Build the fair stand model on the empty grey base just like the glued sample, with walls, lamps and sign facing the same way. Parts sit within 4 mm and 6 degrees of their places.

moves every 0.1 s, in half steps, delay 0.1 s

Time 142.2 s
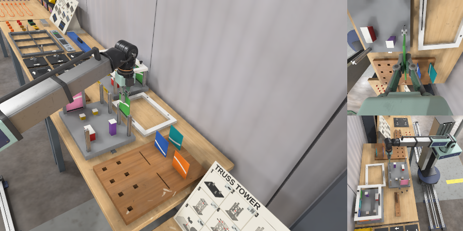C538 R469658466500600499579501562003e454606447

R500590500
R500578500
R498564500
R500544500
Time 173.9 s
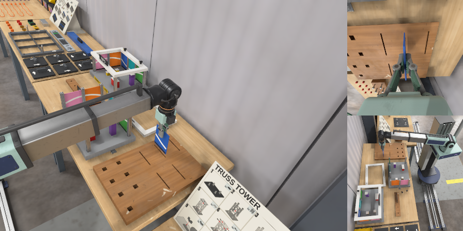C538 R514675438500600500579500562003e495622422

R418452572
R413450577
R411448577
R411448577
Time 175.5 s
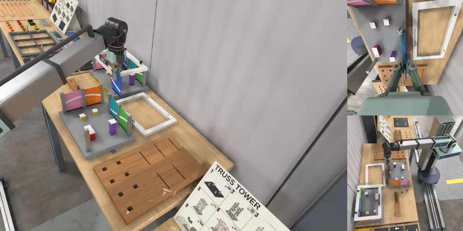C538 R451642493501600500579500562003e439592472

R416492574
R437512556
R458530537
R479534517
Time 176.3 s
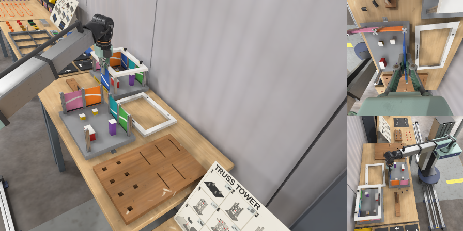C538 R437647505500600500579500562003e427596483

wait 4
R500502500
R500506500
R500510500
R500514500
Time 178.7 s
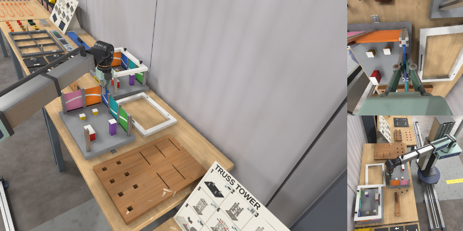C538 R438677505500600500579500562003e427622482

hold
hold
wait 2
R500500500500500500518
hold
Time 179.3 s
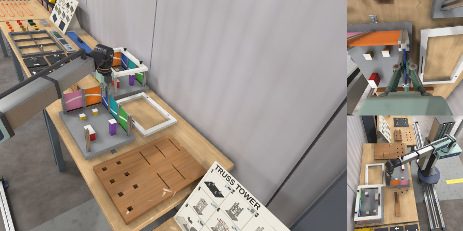C538 R438680505500600500579500562003e427625482

hold
hold
hold
hold
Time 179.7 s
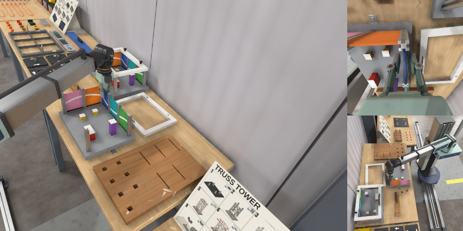C538 R438680505500600500579500562024e427625482

R500482500
R500446500
R506418501
R519408505
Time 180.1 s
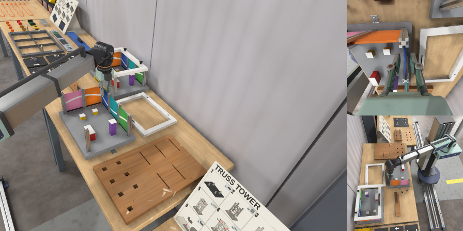C538 R438675505500600500579500562024e427623482

R546430507500498500522
R578462511500496500500
R598504502
R605540491500496502500
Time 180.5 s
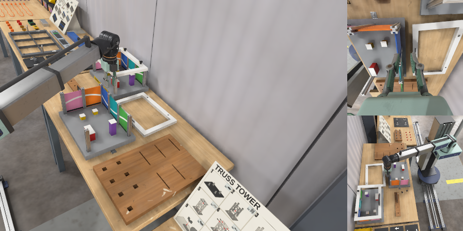C538 R446664506500600500578500563035e433611484

R595572476500496500500
R583592463500496500500
R571604456
R560610449500496500500
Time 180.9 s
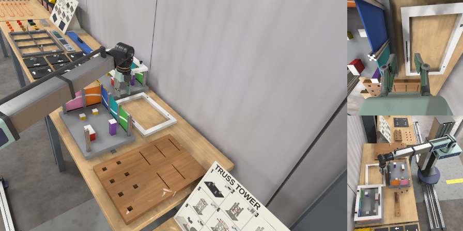C538 R463676502500600500576500565046e449620482

R546606456
R529596468
R515576483
R504552493
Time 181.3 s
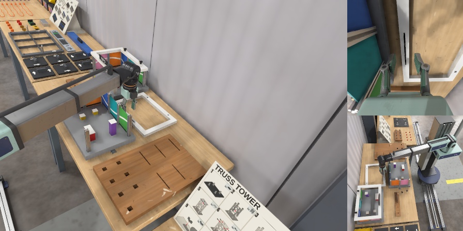C538 R470694495499600500575500566046e457636475

R500528498
hold
hold
hold
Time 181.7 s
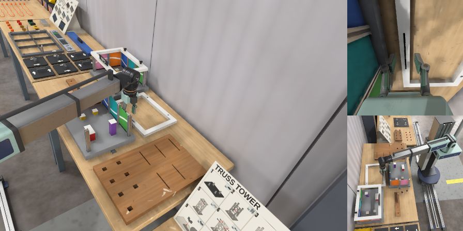C538 R471699495500600500575500566046e457642474

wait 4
R500514500
R498526501
R498532501
R498528501
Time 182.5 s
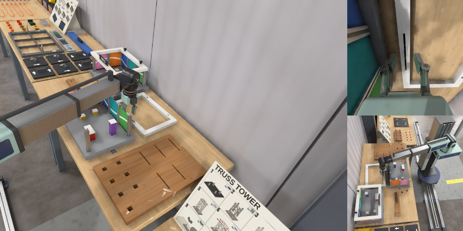C538 R471701495500600500575500566046e457644474

R500520500
R500516500
hold
hold
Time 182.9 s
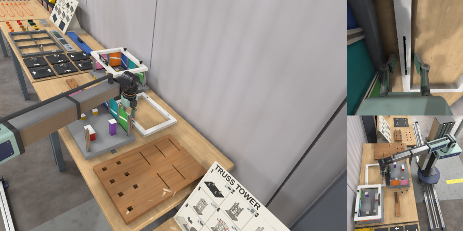C538 R470705495500600500575500566046e457648474

hold
R500500500500500500470
hold
hold
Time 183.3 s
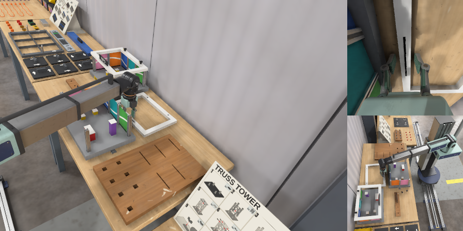C538 R470706495500600500575500566044e457648474

hold
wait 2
R500496500
R500492500
R500482500
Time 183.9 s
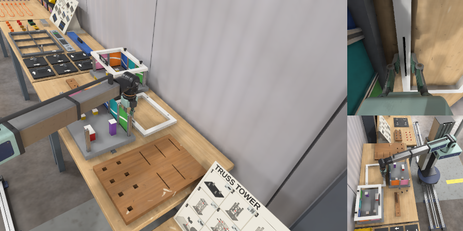C538 R470706495500600500575500566026e457648474

R502470500
R502466500
R500466500
R500474500
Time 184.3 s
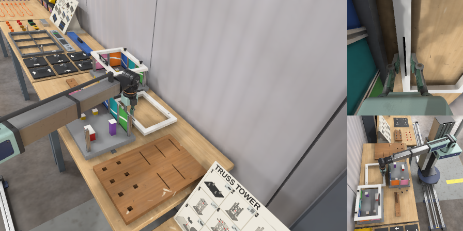C538 R470702495499600500575501566026e457645474

hold
hold
hold
R495466497
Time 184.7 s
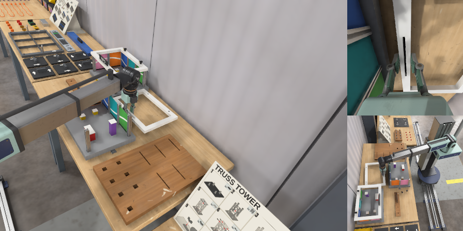C538 R470699495499600500575501566026e457642474

R489430493
R484394488
R481380485
R479376485500500498500
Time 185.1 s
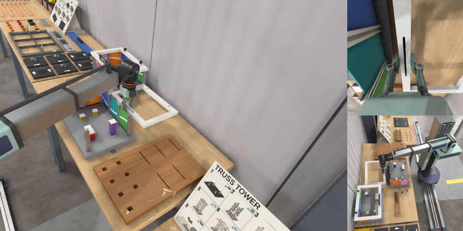C538 R469687494499600500575500566026e456633473

R474378481
R461392474
R448412462500502500500
R427440447
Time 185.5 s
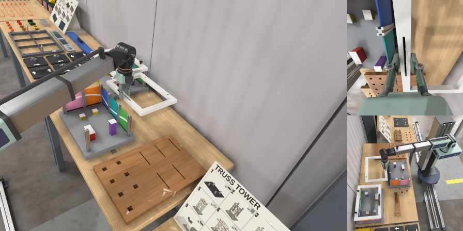C538 R463667490500600500575500566026e451615470

R411464437
R399480427502502499500
R395488426502504499500
R395488424
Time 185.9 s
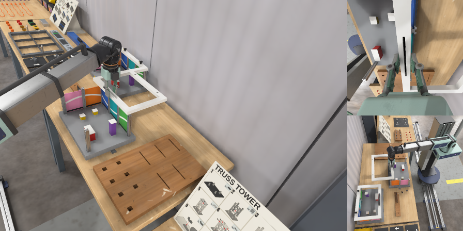C538 R448660479500600500576500565026e438608460

R395488426500502500500
R395488426500502500500
R397490427
R402494430500504500500
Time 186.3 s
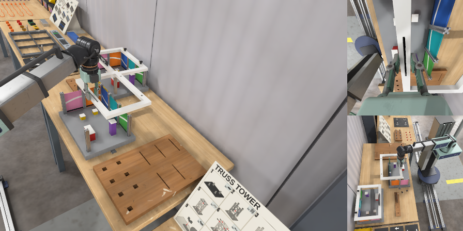C538 R427658464500600500578499563026e416607442

R413502435
R433522453
R458538469
R479538486
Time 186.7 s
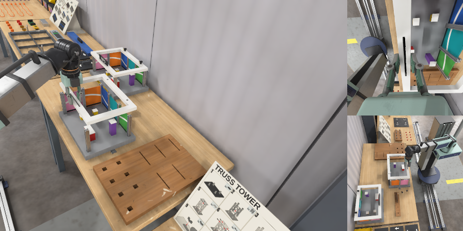C538 R415661455500600500579500562026e405610433

R491528494
R498512500
hold
hold
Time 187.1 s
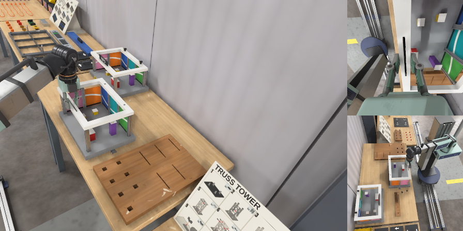C538 R414665455500600500579500562026e404613432

R500500500
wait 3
R500504498
R502510499
R502514499
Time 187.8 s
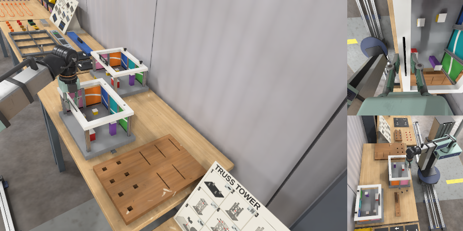C538 R414665454500600500579500562026e404613432

R500514500
R500516500
R500516500
R500512500
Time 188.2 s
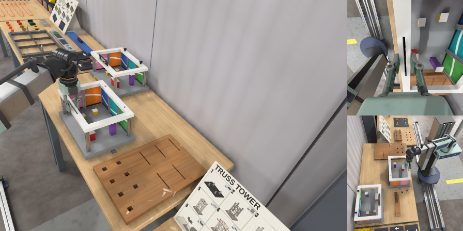C538 R414669454500600500579500562026e404617432

hold
hold
hold
R500502500500500500520
hold
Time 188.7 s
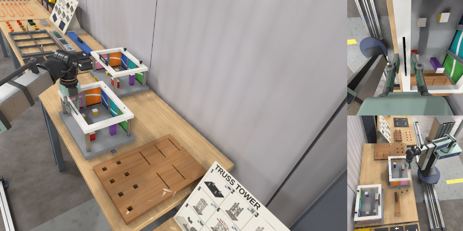C538 R414669454500600500579500562026e404617432

hold
hold
R500496500
R499470504
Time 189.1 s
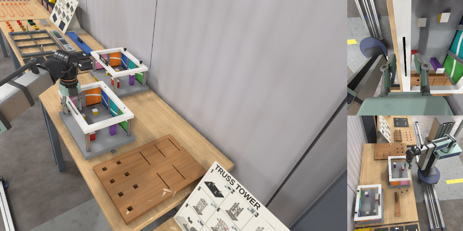C538 R414669454500600500579500562046e404617432

R498442510500500500478
R494434532
R488448557
R482476588
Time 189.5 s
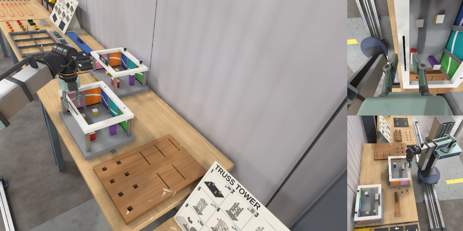C538 R413661457500600500579500562023e404609436

R475494609
R472506623
R472510627
R472510629
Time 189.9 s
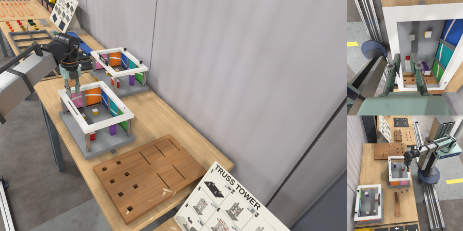C538 R410659473500600500579500562024e401608450

R472512627
R472516627
R472524623
R475542617
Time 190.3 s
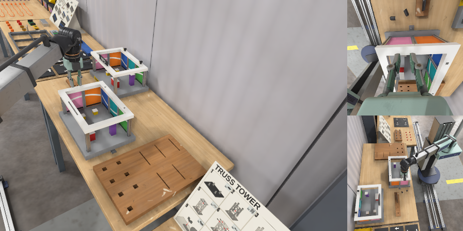C538 R405661495500600500579500562024e398609472

R474560611
R476570605
R476576603
R477580599
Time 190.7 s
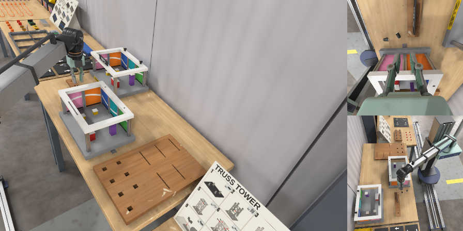C538 R400670515500600500579500562024e395617491

R481584592
R486582566
R490576541
R496556517
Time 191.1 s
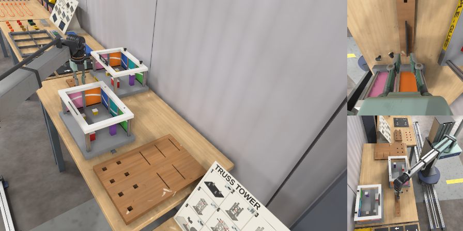C538 R397686532500600500579500562024e392632508

R499536506
hold
hold
hold
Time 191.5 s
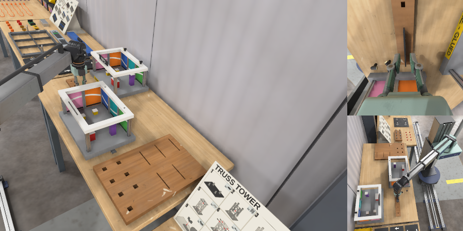C538 R396692533500600500579500562024e391636509

hold
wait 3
R500516500
R500532500
R500542500
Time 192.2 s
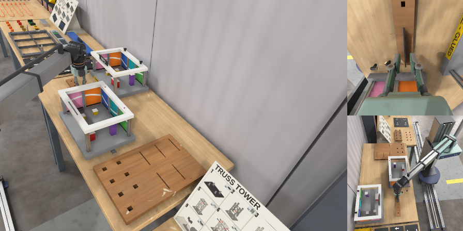C538 R396694533500600500579500562024e391637509

R500538500
R500528500
R500518500
R500510500
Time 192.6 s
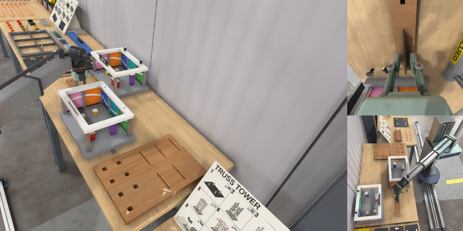C538 R396700533500600500579500562024e391642509

hold
R500500500500500500476
R500500500
hold
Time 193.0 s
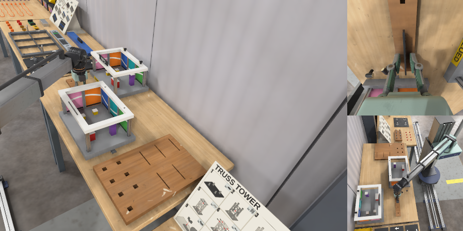C538 R396701533500600500579500562024e391643509

hold
hold
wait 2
R500494500
R500486500
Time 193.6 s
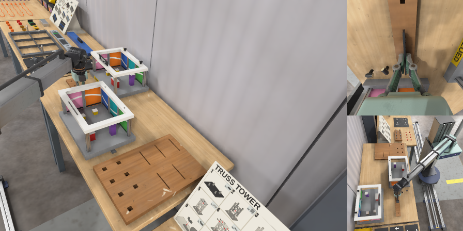C538 R396701533500600500579500562003e391643509

R500476500
R500470500
R500468500
R500472500
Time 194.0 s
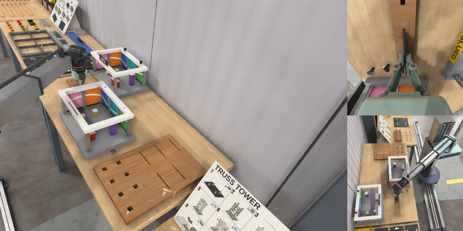C538 R396697533500600500579500562003e391639509

R500482500
hold
hold
hold
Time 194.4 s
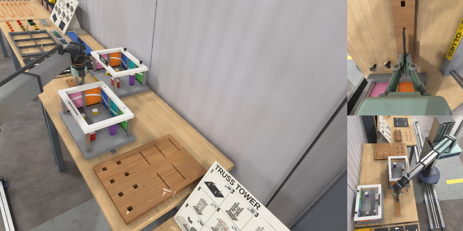C538 R396694533500600500579500562003e391637509

R504468484
R508434469
R512400451
R512388443
R513384439
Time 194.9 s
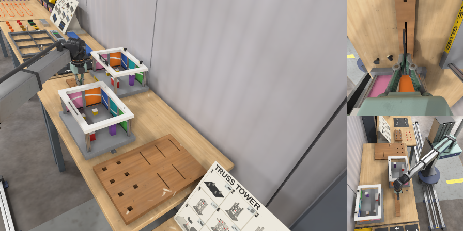C538 R398682528500600500579500562003e393625502

R514384435
R518390428
R520404418
R523430401
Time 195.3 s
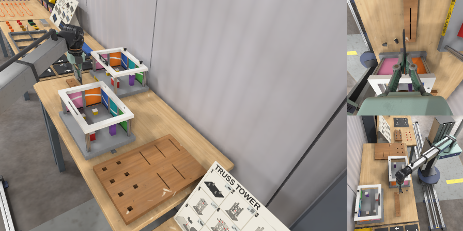C538 R400664518500600501579500562003e394612494

R525456385
R529478373
R530486369
R530488369
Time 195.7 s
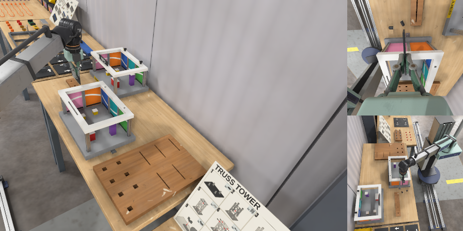C538 R404655499500600501579500562003e398603475

R530488369
R528488369
R530490371
R529494375
